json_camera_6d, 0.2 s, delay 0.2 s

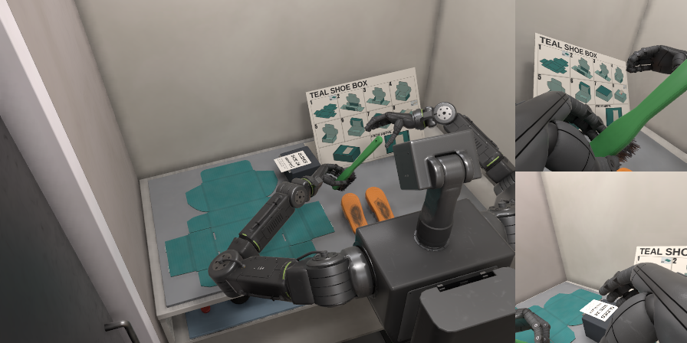R 370 -110 1468, -68 72 13, -60 -66 46, 73, tips 12 -4 105, 17 82 105, 3 82 106, -11 82 102, -23 82 88. L 263 21 1468, 93 22 31, 0 80 -60, 23, tips 13 -26 104, 17 -61 105, 4 -61 104, -10 -60 102, -23 -58 92. Base. Camera 1203, -9 -74 -67
{"right": {"position": [0.370, -0.110, 1.468], "rotation": [-0.421, -0.237, -0.875, -0.596, -0.655, 0.464], "gripper": 0.073, "thumb": [0.012, -0.004, 0.105], "index": [0.017, 0.082, 0.105], "middle": [0.003, 0.082, 0.106], "ring": [-0.011, 0.082, 0.102], "little": [-0.023, 0.082, 0.088]}, "left": {"position": [0.263, 0.021, 1.468], "rotation": [0.378, -0.552, -0.743, 0.003, 0.803, -0.596], "gripper": 0.023, "thumb": [0.013, -0.026, 0.104], "index": [0.017, -0.061, 0.105], "middle": [0.004, -0.061, 0.104], "ring": [-0.010, -0.060, 0.102], "little": [-0.023, -0.058, 0.092]}, "base": [0.000, 0.000, 0.000]}

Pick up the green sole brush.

{"right": {"position": [0.377, -0.092, 1.489], "rotation": [-0.348, 0.009, -0.937, -0.767, -0.578, 0.279], "gripper": 0.073, "thumb": [0.012, -0.003, 0.105], "index": [0.017, 0.082, 0.105], "middle": [0.003, 0.081, 0.105], "ring": [-0.011, 0.082, 0.102], "little": [-0.023, 0.082, 0.089]}, "left": {"position": [0.252, 0.039, 1.452], "rotation": [0.544, -0.283, -0.790, -0.225, 0.858, -0.462], "gripper": 0.008, "thumb": [0.014, -0.056, 0.090], "index": [0.017, -0.040, 0.098], "middle": [0.003, -0.055, 0.102], "ring": [-0.010, -0.055, 0.100], "little": [-0.023, -0.058, 0.092]}, "base": [0.000, 0.000, 0.000]}
